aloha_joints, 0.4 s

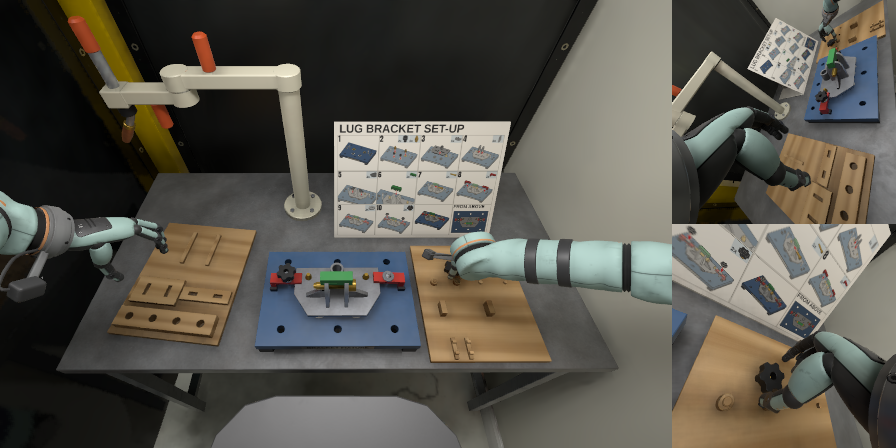R joints 53 55 -88 96 45 -76 132, 469 -284 48, 0 0 -100, 87 -50 0, 36, tips 13 6 105, 12 73 106, 5 36 62. L joints 29 106 -47 131 100 -33 7, 347 317 262, -1 -1 -100, -77 64 0, 60, tips 13 -3 104, 20 -75 105, 5 -76 105. Torso joints 364. Base. Head 0 50. Camera 82 1 689, 62 0 -78, 0 -100 0
[0.512, 1.844, -0.820, 2.283, 1.741, -0.569, 0.118, 0.74, 0.013, -0.003, 0.104, 0.020, -0.075, 0.105, 0.005, -0.076, 0.105, 0.924, 0.960, -1.529, 1.680, 0.790, -1.326, 2.299, 0.45, 0.013, 0.006, 0.105, 0.012, 0.073, 0.106, 0.005, 0.036, 0.062, 0.364, 0.000, 0.000, 0.000, 0.002, 0.871]

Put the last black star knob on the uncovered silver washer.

[0.512, 1.844, -0.820, 2.283, 1.741, -0.569, 0.117, 0.74, 0.013, -0.003, 0.104, 0.020, -0.076, 0.105, 0.005, -0.075, 0.105, 0.904, 0.936, -1.533, 1.637, 0.754, -1.294, 2.291, 0.44, 0.013, 0.007, 0.105, 0.012, 0.072, 0.106, 0.005, 0.036, 0.061, 0.364, 0.000, 0.000, 0.000, 0.001, 0.871]
